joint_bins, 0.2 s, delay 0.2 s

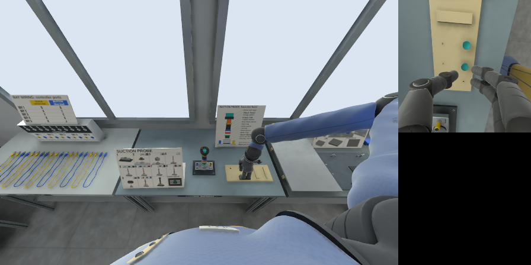R joints 82 61 -124 122 -55 -25 -27, 482 -369 85, 0 0 -100, -99 15 0, 27, tips 0 -25 177, 15 24 178, -15 24 178. Torso joints 934. Base. Head -9 48. Camera 134 -21 948, 66 -10 -75, -16 -99 0

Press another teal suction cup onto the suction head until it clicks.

121 125 128 122 134 126 124 28 128 130 128 128 126 128 128 126 128 128 128 128 128 128 128
